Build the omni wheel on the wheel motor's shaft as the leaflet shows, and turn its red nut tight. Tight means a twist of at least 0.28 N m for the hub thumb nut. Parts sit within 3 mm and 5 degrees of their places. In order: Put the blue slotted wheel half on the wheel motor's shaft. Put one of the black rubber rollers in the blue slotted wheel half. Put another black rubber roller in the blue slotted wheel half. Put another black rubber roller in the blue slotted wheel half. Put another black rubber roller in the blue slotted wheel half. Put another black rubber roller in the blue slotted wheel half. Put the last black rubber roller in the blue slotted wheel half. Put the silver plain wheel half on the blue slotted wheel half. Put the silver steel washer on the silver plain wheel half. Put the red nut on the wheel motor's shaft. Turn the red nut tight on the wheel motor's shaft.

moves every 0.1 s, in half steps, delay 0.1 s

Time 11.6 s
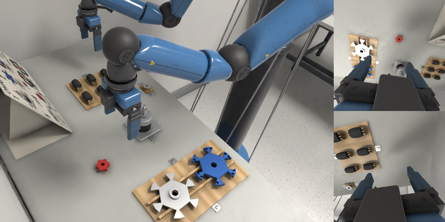C545 R442668502500600500435500576094e519631510 L488638371500600500435500576094e557605402

hold
R500494500 L500494500
R500480500e500482500 L500480500e500482500
R500464500e500464500 L500464500e500464500
R500458500e500456500 L501458501e500456500
R503466500e503462500 L501466501e501464501
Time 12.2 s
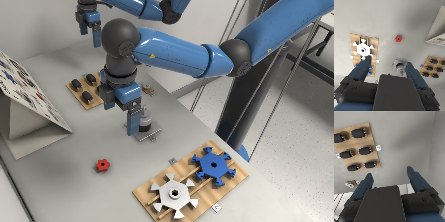C545 R442661502500600500435500576094e518625510 L488632371500600500435500576094e557598402

R503480500e503478500 L501480501e500478500
hold
hold
L499498499
hold
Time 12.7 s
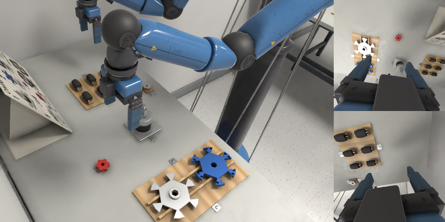C545 R442659502500600500435500576094e519622510 L488629371500600500435500576094e557596403

R500498500500500500460
R499502493500500500460 L507504502
R498508483500500500460 L517516503
R493520463 L532534505
R486532442500500500465 L552550506
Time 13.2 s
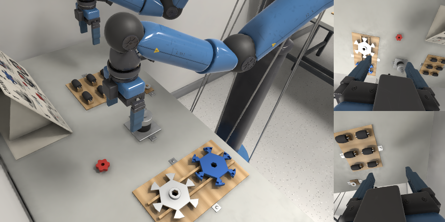C545 R442660499500600500435500576079e518622510 L491632371500600500435500576094e559597403

R484540427 L566560506
R481544422 L576564508
R478546419 L582562508
R478544416 L585558508
R481544422 L585556508
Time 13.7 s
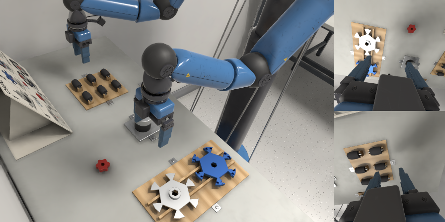C545 R436673476501600501435500576051e512618501 L513649374500600500435500576094e580615410

R484546430 L585556511
R486542450 L586556512
R492534474 L587554511
R499522490 L586552509
L583550507
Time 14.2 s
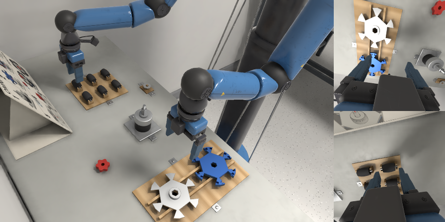C545 R433683465501600501435500576051e506614495 L534663376500600500435500576094e597624417

L583548507
L586550509
L582552511
L576552511
L556546507
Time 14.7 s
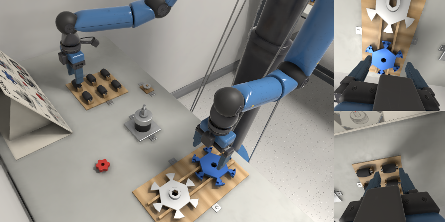C545 R433684465500600500435500576051e506614495 L556677379500600500435500576094e616628428

L531540504
L513526502
hold
hold
hold
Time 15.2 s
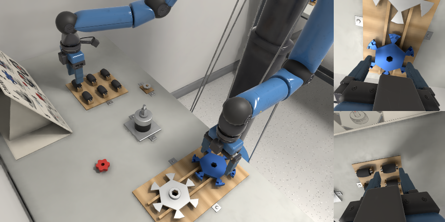C545 R433684465500600500435500576051e506614495 L563685380500600500435500576094e622628433

L500502500
L500508500
L500516500
L500524500
L500528500
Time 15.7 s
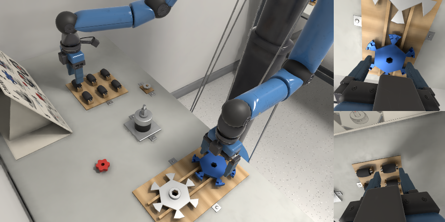C545 R433684465500600500435500576051e506614495 L563687380500600500435500576094e622628433

L500524500
R500500500 L499516501500500500484
L499508501
L501504501
hold
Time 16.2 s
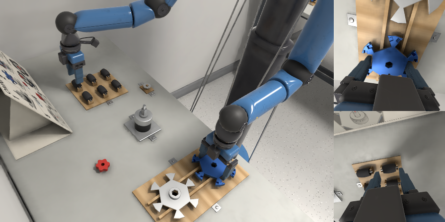C545 R433684465500600500435500576051e506614495 L562692380500600500435500576089e622628433

hold
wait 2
L500486500
L497468503
L484442509
L468426522
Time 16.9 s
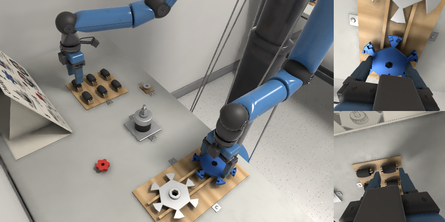C545 R433684464500600500435500576051e506614495 L562688380500600500435500576088e622628433

L447428537
L431438549
L422446552
L421452553
L419458554
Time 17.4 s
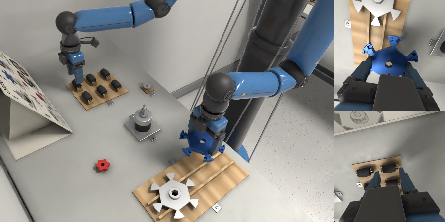C545 R433684465500600500435500576051e506614495 L545671392501600500435501576088e613628428

L418466556
L415476559
L415486559
L414492557
L412496558
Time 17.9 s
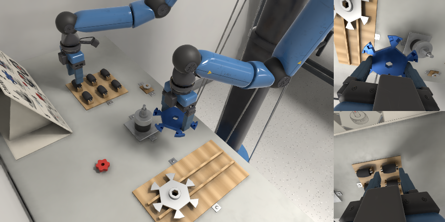C545 R433684465500600500435500576051e506614495 L523665407501600500435501576088e596624426

L415496559
L421496553
L442502538
L465508522
L484506509
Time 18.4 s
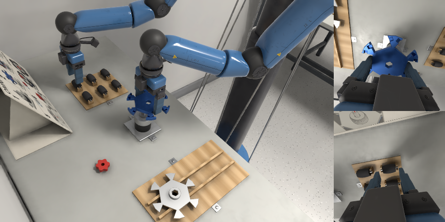C545 R433684465500600500435500576051e506614495 L503665420501600500435501576088e581619428

hold
hold
hold
L501508501499500501500
L501518501
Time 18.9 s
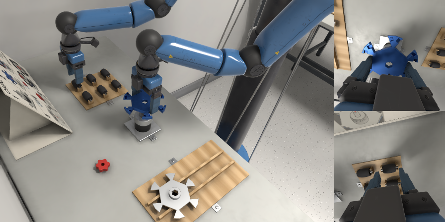C545 R433684465500600500435500576051e506614495 L502666420500600500435500576088e581619428

L501524501
L500526500
L500524500
L500518500
L500518500
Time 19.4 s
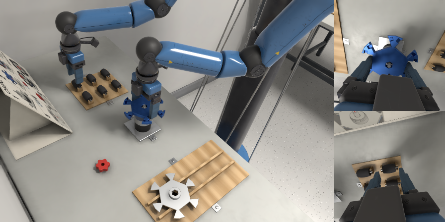C545 R433684465500600500435500576051e506614495 L502673420500600499435500576088e582619428

L501522501
L503520500
L500514500
L500506500
hold
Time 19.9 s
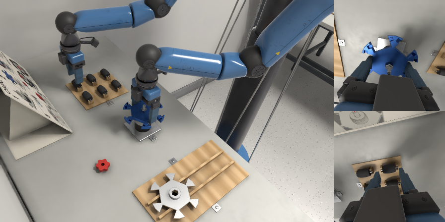C545 R433684465500600500435500576051e506614495 L502678420500600500435500576088e582619428

hold
R500512500 L503504500500500500514
R500524500
R501528499
R501524501500500503479
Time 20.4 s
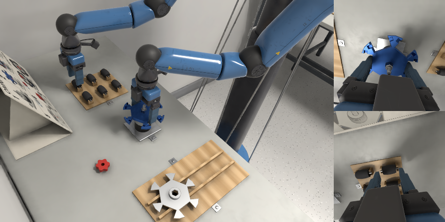C545 R433687465500600500435500576051e505614495 L502678420499600500435500576089e582619428

R501514501 L500500500
R500506500500500500500 L500496500
L500488500
L500476500
L501460501
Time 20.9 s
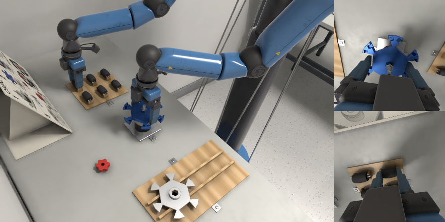C545 R433690465500600500435500576039e505613495 L502677420500600500435500576094e582619428

L501448501
L501456501
L500470500
L500484500
hold
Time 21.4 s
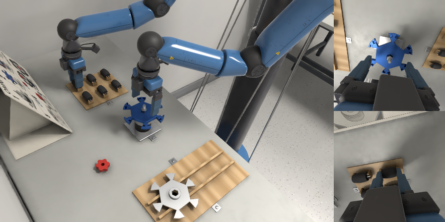C545 R433690465500600500435500576039e505613495 L502667420499600500435500576094e582619428

hold
hold
R500482500500494500500 L506500486500500500460
R501464499500488500500 L514500465500500500460
R513448493500478500500 L524498438500500500460
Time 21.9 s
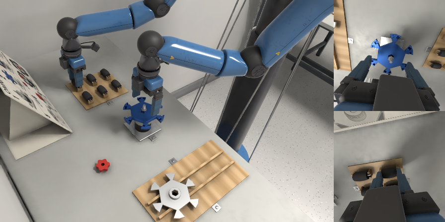C545 R433687465500600500432500573039e506614495 L504667417500600500435500576094e582619427

R526442487500468500500 L533496419
R539452477500464500500 L539494405500500500463
R549466470500462500500 L542494399
R553476469501462499500 L541500398
R555480468501462499500 L542510399
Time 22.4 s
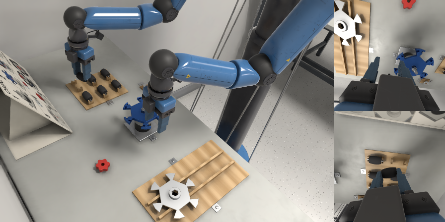C545 R444675458499600500412499547039e515619495 L514666391499600500435499576052e588621419

R555482468499462499500 L539524402
R556486469499462499500 L539536405
R555486470500462500500 L538542406
R556484469500462500500 L538544406
R555484468500462500500 L535544412
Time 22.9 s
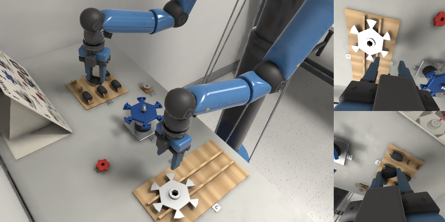C545 R458671451499600500401499516039e523622495 L524674368500600500435500576052e591621413

R553484466501462499500 L530544422
R555484468500462497500 L520540445
R556484469499462499500 L509532472
R556486469500462500500 L503518492
R555486470500464500500
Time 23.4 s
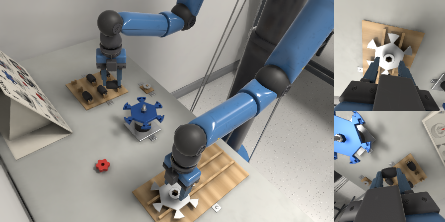C545 R473667442500600500402500479039e530624495 L530685353500600500435500576052e590619405

R556490469499464499500
R556496469499462499500
R555502468500462500500
R552508470500464500500
R536518480500470500500
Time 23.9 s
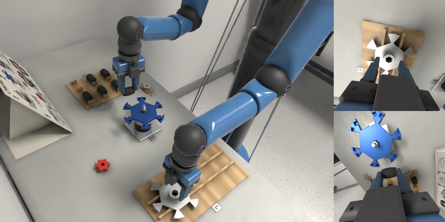C545 R490666433499600500417499444039e537625495 L530685353500600500435500576052e590619405

R519524491499478499500
R507516496
R503504500500496500500
R500500500
hold
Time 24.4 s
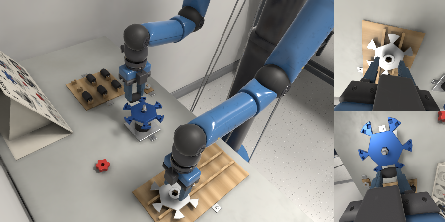C545 R492670431500600500424500435039e538625496 L530685353500600500435500576052e590619405

R500500500500502500500
R501510501
R500520503
R500524503
R501522501500500500515
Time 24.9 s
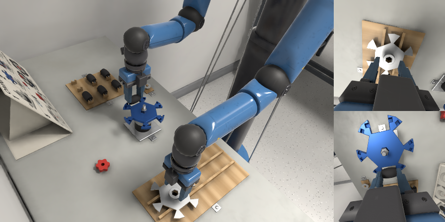C545 R492673432500600500423500436039e538625496 L530685353500600500435500576052e590619405

R501514501500500500512
R500506500
R500502500
hold
hold
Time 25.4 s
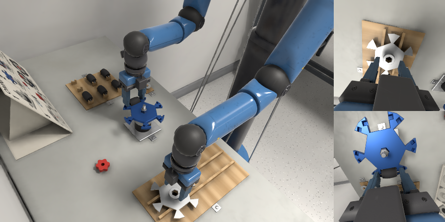C545 R492675432500600500423500436051e538625496 L530685353500600500435500576052e590619405

hold
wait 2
R500484500
R497470503500504500500
R483476517500518500500
R468492533500532500500
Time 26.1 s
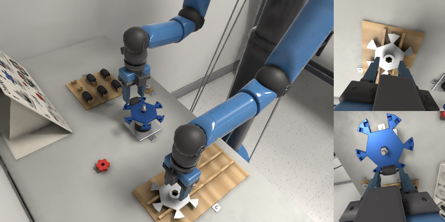C545 R491672432500600500422500438051e538625496 L530685353500600500435500576052e590619405

R459502541500538500500
R456506541500538500500
R459508539500538500500
R461510537500538500500
R461510537500538500500
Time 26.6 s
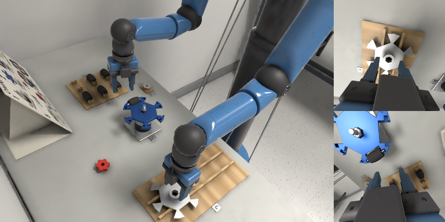C545 R479673444500600499404500473051e536626499 L530685353500600500435500576052e590619405

R459510539501538501500
R458510540501538501500
R458510540500538500500
R457508538500538500500
R459508539500536500500
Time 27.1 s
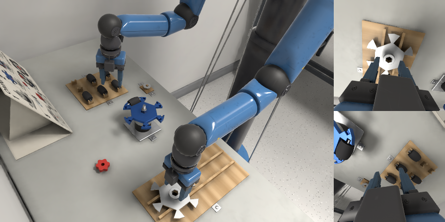C545 R469676453500600499400500505051e533625500 L530685353500600500435500576052e590619405

R459508539500536500500
R459508541501538501500
R458508540501538501500
R459508539500538500500
R459508539500538500500
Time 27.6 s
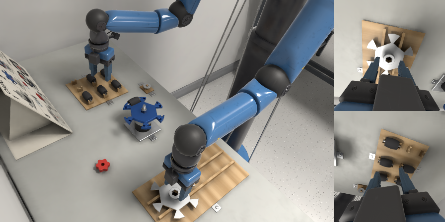C545 R456678465500600499410500544051e527624502 L530685353500600500435500576052e590619405

R461508537500538500500
R462510536501538501500
R467512534501536501500
R477518525500532500500
R485522514500526500500
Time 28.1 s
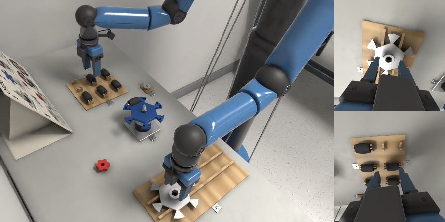C545 R447681474500600500428500570051e522623502 L530685353500600500435500576052e590619405

R496516507500516500500
R499504501
hold
hold
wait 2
R501512501501500501500
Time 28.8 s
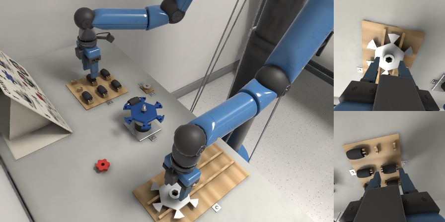C545 R446684475500600500435500576051e521622503 L530685353500600500435500576052e590619405

R501526501
R500528500
R500522500500500500479
R500514500
R500506500
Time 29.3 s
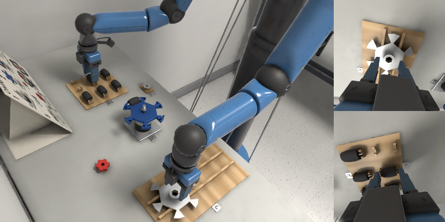C545 R446690475500600500435500576051e520622502 L530685353500600500435500576052e590619405

hold
hold
hold
hold
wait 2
R500484500500496500500
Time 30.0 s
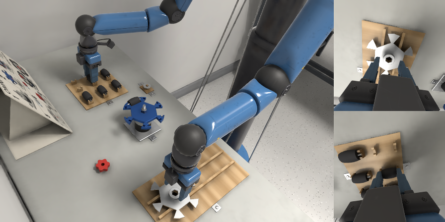C545 R446690475500600500435500576039e520622502 L530685353500600500435500576052e590619405

R503466497500488500500
R512448489500478500500
R522436479500470500500
R536440463500466500500
R548454449501464499500
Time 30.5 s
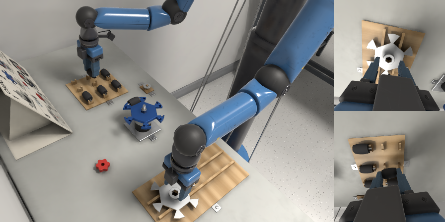C545 R448680473499600500424499566039e523623502 L530685353500600500435500576052e590619405

R553464442501464499500
R555468442499464499500
R555468442499464499500
R557470444499464499500
R557470444499464499500
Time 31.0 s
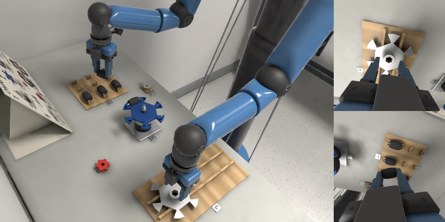C545 R462669457499600500407499536039e529624500 L530685353500600500435500576052e590619405

R558470442500464500500
R557470441500464500500
R558472442500464497500
R560480441500464497500
R563490438500464500500
